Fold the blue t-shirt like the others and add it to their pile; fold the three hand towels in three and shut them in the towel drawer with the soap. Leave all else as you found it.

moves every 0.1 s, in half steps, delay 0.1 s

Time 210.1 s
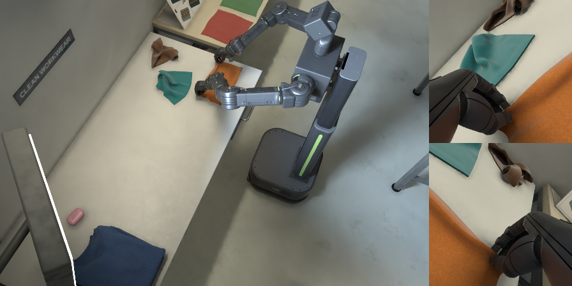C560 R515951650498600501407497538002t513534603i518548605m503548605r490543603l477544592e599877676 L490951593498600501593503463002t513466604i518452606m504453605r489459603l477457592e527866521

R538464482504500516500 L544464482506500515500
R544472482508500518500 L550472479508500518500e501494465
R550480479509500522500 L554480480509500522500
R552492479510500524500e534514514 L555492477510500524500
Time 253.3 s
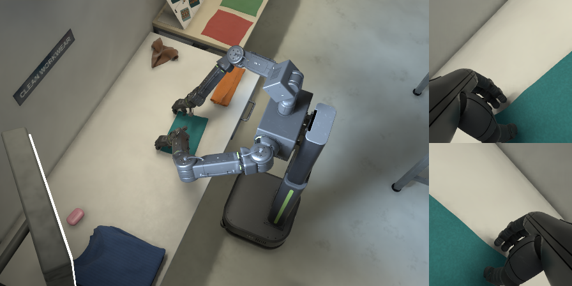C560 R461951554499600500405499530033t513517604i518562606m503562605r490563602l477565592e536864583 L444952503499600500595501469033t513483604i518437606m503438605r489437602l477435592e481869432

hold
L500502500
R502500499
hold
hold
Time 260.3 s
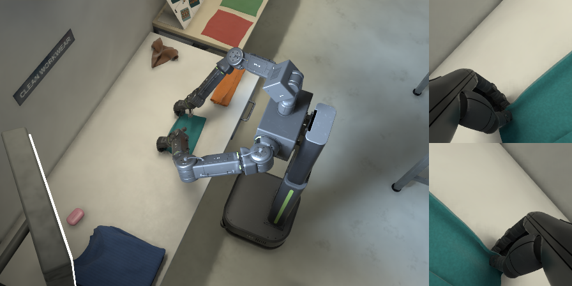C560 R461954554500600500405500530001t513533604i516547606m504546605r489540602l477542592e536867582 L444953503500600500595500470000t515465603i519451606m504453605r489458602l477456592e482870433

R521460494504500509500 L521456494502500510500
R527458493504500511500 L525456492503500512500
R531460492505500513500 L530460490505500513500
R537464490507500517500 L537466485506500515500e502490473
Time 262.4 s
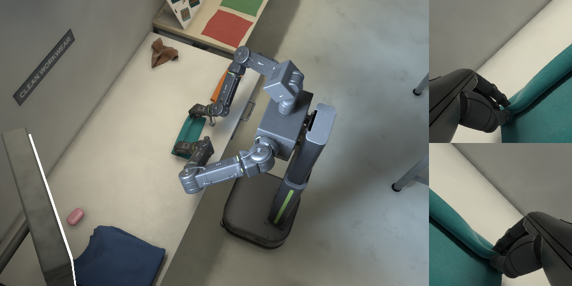C560 R479950548468594511410466528000t512534603i516547606m504546605r489540602l477542592e546874591 L464950497468594510590534472000t514464603i520451607m504459603r489460602l477458592e485877423

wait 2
Rt502514494i501489495m500497498r500502500l499502500 Lt501486494i497512495m500498501r500497501l499498500
R503500501499500498500t501500499i502501499m499506500r500508501l498509501 L502498499499500498500t500501499i498500498m500488502r500491501l498491502
R503500501498500494500t500484502i501515500m499515501r500522501l498520501 L502498499498500494500t499519501i499487499m500482502r499477501l498480501
R503498501495500493500t499477501i500519499m500515500r500523500l500521500 L502496499497500493500t500525502i500483499m500479502r499475500l501476499
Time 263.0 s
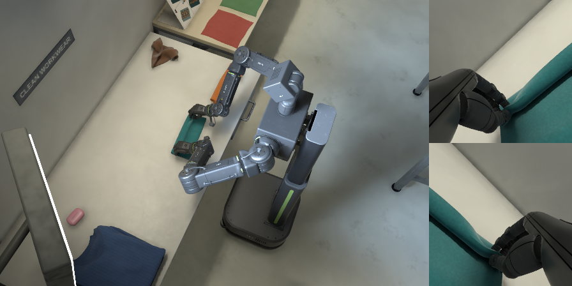C560 R480950548468594511410466528004t513533603i518549606m503550605r489545603l475547593e546874591 L464950497468594510590533472000t512464603i518449606m504455603r489455603l475453593e485877423

R502498499494500491500t499479501i500517499m500515500r501515499l501515499 L502496499496500491500t500524501i499484499m500479502r500483499l502482498
R504496499496500489500t500489500m500508500r500509499l501509499 L501494497496500489500t500512500i499490499m500485500r501492499
R504496500495500487500i500502500r500504499l501505499 L501494497497500486500t500504500i500497500m500494500
R504494500495500487500 L501494497497500486500i500501500m499500500
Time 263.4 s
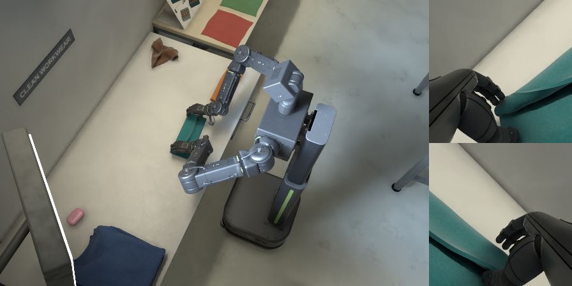C560 R480950548473596508409472529043t512512604i518567605m503567605r489566603l476567592e546873591 L464950497473596508592528471045t513489604i517431605m504431605r489434602l477431592e485876422

R504496500495500487500 L502494499497500486500m500502500r500499500
R506496498495498487500 L506492500495500487500m500502500
R514496497494500485500e494478500 L514492497495500487500
R523496493496500484500e497480503 L526494494495500487500
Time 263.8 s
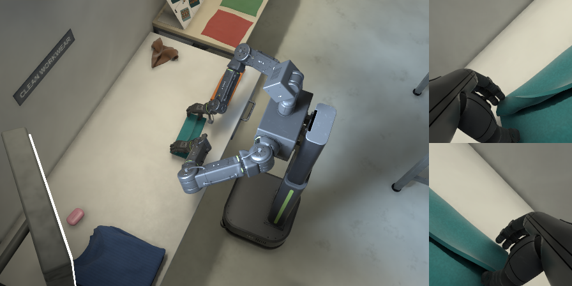C560 R481950548480598506407479530044t513511605i518567605m503567605r489567602l476569592e546870592 L464949497481598506593520470044t513489605i518432605m503432605r490433602l477431592e484874422

R532494489496500484500e500482504 L533494491495500487500
R536492488497500486500e502486506 L536492488497500486500
R529488491496500489500 L529490491497500488500
R519486494496500491500 L519488493496500491500
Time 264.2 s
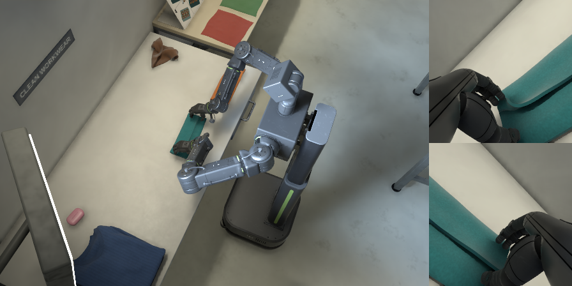C560 R485949547488599503406487530044t513511605i518567605m503567605r489567602l476569592e546868593 L469948495488599504595513470044t513489605i518432605m503433605r490432602l477431592e484872421

R510480498497500493500 L510482498497500493500
R504474500500500494500 L504474499497500493500
R502466499500500494500 L502466499e494472496
R502460499 L502460499498500494500
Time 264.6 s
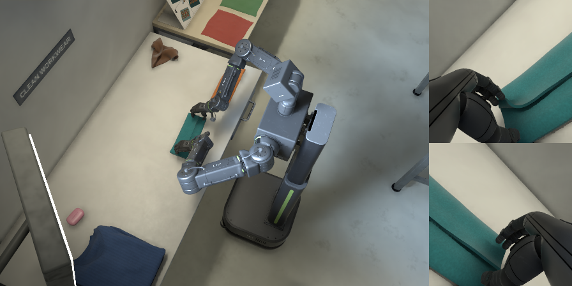C560 R487946546492600502405492530044t513511605i518567605m503567605r489567602l476569592e547865594 L471946495492600502595508470044t513489605i518432605m503433605r490432602l477431592e484870420

R502456499499500496500 L502458499
R502458499499500496500 L500460500499500496500
R502466499e498474501 L501468502
R502476499 L501476502
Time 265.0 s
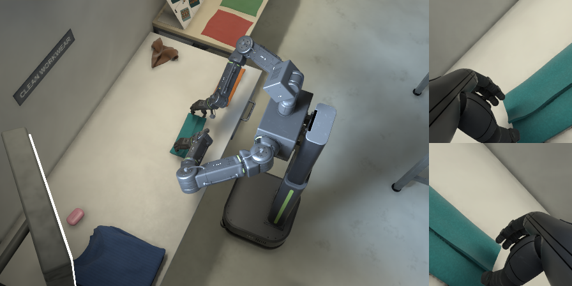C560 R487940546494600501405494530044t513511605i518567605m503567605r489567602l476569592e547861595 L471939495494600501595506470044t513489605i518432605m503433605r490432602l477431592e483866419

R502486499499500498500
hold
R502496499
hold
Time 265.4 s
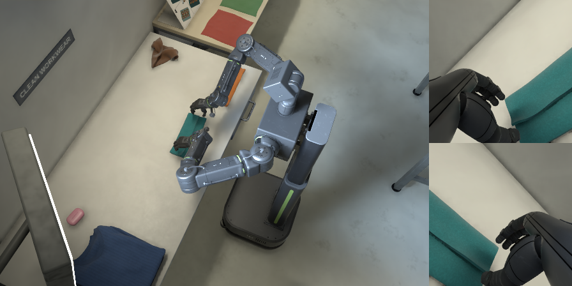C560 R487937546495600501405495531044t513511605i518567605m503567605r489567602l476569592e547858595 L471937495495600501595505470044t513489605i518432605m503433605r490432602l477431592e483864418

hold
hold
B501497500
B503488500
L501498502 B507475499
